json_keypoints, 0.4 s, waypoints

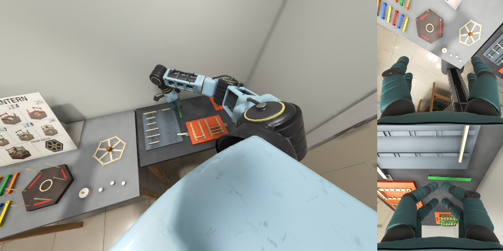R 492 -374 877, -19 -24 -95, 86 -52 -4, 6, tips 19 -11 131, 19 11 131, -19 11 131, -19 -11 131. L 533 249 1180, 0 0 -100, 0 -100 0, 112, tips 19 66 131, 19 -66 131, -19 -66 131, -19 66 131. Base. Head -47 57. Camera 103 -52 1430, 38 -40 -84, -73 -69 0
{"right": {"points": [514.1, -344.5, 991.3, 480.5, -367.0, 877.6, 502.7, -380.4, 876.7], "thumb": [18.5, -11.2, 131.3], "index": [18.6, 10.9, 130.9], "middle": [-18.6, 10.9, 131.4], "ring": [-18.6, -11.1, 130.8]}, "left": {"points": [533.6, 248.8, 1300.0, 533.5, 183.1, 1179.9, 533.5, 314.8, 1180.1], "thumb": [18.6, 66.1, 131.0], "index": [18.6, -66.1, 131.0], "middle": [-18.6, -66.1, 131.0], "ring": [-18.6, 66.1, 131.0]}, "base": [0.0, 0.0, 0.000], "head": [-0.814, 0.987]}

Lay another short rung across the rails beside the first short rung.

{"right": {"points": [569.3, -317.0, 970.2, 539.0, -341.8, 856.0, 561.8, -355.3, 855.9], "thumb": [18.5, -11.8, 131.5], "index": [18.6, 11.0, 130.9], "ring": [-18.6, -11.2, 130.7]}, "left": {"points": [534.0, 249.7, 1299.7, 533.8, 183.8, 1179.7, 533.7, 315.5, 1179.6]}, "base": [0.0, -0.1, 0.000], "head": [-0.813, 0.987]}
